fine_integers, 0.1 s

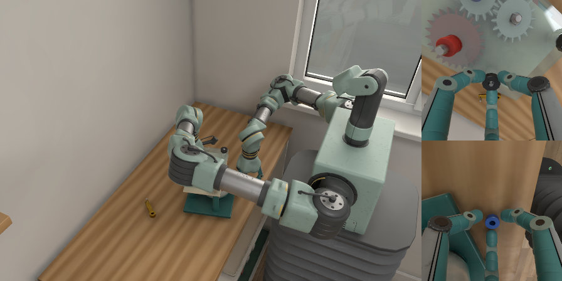R 368 -154 898, 0 0 -100, -86 50 0, 31, tips 0 -24 146, 21 12 146, -21 12 147. L 533 1 1034, 0 0 -100, -97 23 0, 22, tips 0 18 146, 17 -9 146, -17 -10 146. Base. Camera 34 899 2039, 33 -69 -64, -90 -43 0
36755,-15442,89776,15646,-27240,-33,3139,0,-2354,14637,2051,1156,14604,-2082,1194,14650,53300,123,103361,19492,-24608,-12,2212,0,1826,14630,1712,-914,14611,-1703,-953,14628,0,0,0

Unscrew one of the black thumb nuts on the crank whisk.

37025,-15668,93060,15645,-27232,-17,3523,0,-2549,14637,2247,1254,14604,-2278,1292,14650,53323,154,103333,25341,-18531,-27,702,0,1128,14330,760,-442,14167,-669,-395,14175,3,0,-3
